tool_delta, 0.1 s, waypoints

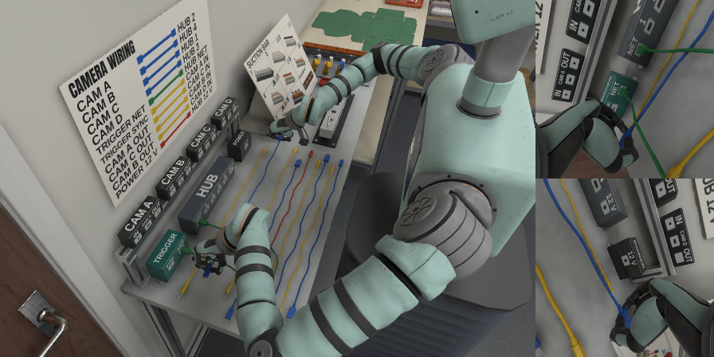R 45 784 940, 11 93 34, -96 1 27, 6, tips 15 26 90, 15 51 91, 5 38 53. L -141 784 446, -12 93 -34, 94 -1 -34, 3, tips 15 -27 90, 15 -49 92, 6 -38 53. Base. Camera 829, 0 72 70, 100 0 0

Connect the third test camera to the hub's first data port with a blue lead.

R501492500499500500494t500507497i501494497m500500500 L500508500501500500497t501493497i501507497m500501501 B500500500
